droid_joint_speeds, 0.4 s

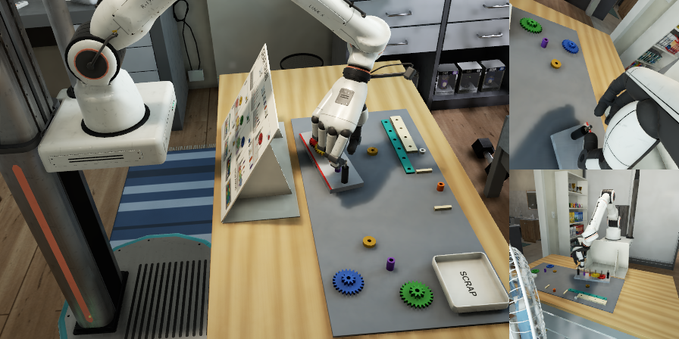R joints -2 48 83 -57 91 114, 622 -99 92, -2 0 -100, -58 -81 1, 19, tips 24 38 154, 24 95 157, 9 62 105, -14 57 94, -30 55 85. Torso joints 586. Base. Camera 427 -1044 842, -2 78 -63, 100 -3 -7

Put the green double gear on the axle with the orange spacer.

[0.34, 0.06, -0.11, -0.18, -0.31, -0.32, 0.84, 0.000, -0.007, 0.000, 0.000, 0.006, 0.000, 0.000, 0.000, 0.000, 0.000, 0.000, 0.000, 0.000, 0.000, 0.000, 0.000, 0.000, 0.000, 0.000]
